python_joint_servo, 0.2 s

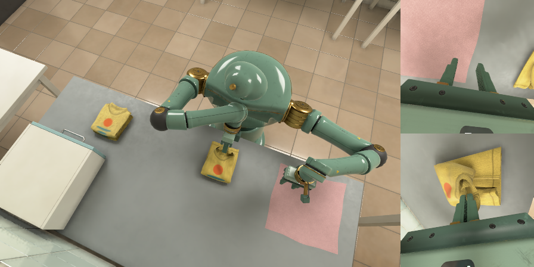R joints 135 9 -77 129 -133 128 -19, 418 -1 90, 44 2 -90, -89 -5 -44, 3. L joints 144 71 -91 126 155 -123 100, 464 293 100, 8 -9 -99, 1 -100 9, 40. Torso joints 81. Base. Camera 760 42 1060, -35 -17 -92, -39 92 -2
right.servo_j([2.349, 0.157, -1.349, 2.255, -2.324, 2.229, -0.329])
right.gripper.move(0.003)
left.servo_j([2.514, 1.248, -1.596, 2.194, 2.709, -2.144, 1.753])
left.gripper.move(0.040)
torso.move(0.081)
base.move(0.000, 0.000, 0.000)

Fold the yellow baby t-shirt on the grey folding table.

right.servo_j([2.343, 0.149, -1.356, 2.277, -2.336, 2.230, -0.301])
right.gripper.move(0.005)
